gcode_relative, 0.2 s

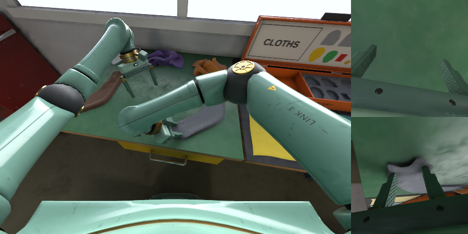R 405 -4 819, 25 -59 -76, 92 40 0, 43. L 578 138 877, -33 -26 -91, -64 77 1, 109. Base. Head 0 57. Camera 169 0 1281, 54 0 -84, 0 -100 0

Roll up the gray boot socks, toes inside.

T1 G91 G1 X1.0 Y0.2 Z2.7 A0.0 B0.0 C0.0 S43.2
